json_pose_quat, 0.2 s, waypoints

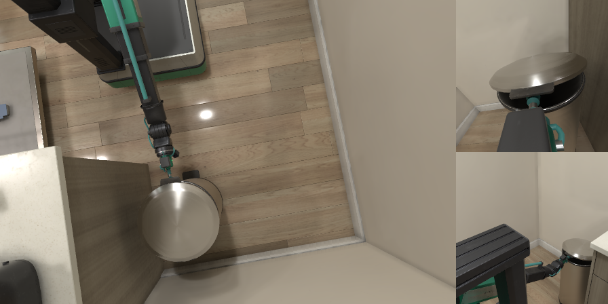R 90 -811 605, 5 -100 1, -100 -5 -1, 40. Camera 309 -811 1685, 0 7 -100, 98 -17 -1
{"arm": {"position": [0.090, -0.811, 0.605], "rotation": [0.487, 0.510, -0.487, 0.515], "gripper": 0.040}}

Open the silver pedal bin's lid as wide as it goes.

{"arm": {"position": [0.089, -0.833, 0.652], "rotation": [0.483, 0.520, -0.484, 0.511]}}
